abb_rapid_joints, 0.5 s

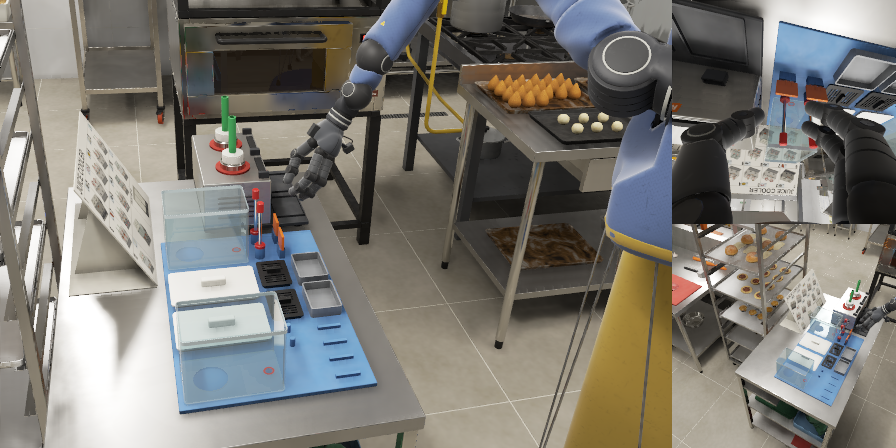R joints 48 134 -103 120 -7 -9 20, 198 -905 161, 45 -33 -83, 60 80 0, 51, tips 0 -37 177, 15 37 178, -15 36 179. Torso joints 835. Base. Camera 1535 -42 1000, -75 -42 -51, -51 86 6
MoveAbsJ [48.4,133.6,-102.9,120.4,-7.2,-8.7,20.5], vmax, fine, tool0;
g_MoveTo 51.2;
Set_thumb [0.0,-37.5,176.9];
Set_index [15.2,36.5,178.1];
Set_middle [-15.2,35.9,178.7];
Set_torso [835.2];
Set_base [0.0,0.0,0.0];

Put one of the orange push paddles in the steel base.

MoveAbsJ [55.3,128.6,-115.0,118.3,5.8,-14.8,11.5], vmax, fine, tool0;
Set_thumb [0.0,-37.7,176.9];
Set_index [15.2,36.7,178.1];
Set_middle [-15.2,36.1,178.6];
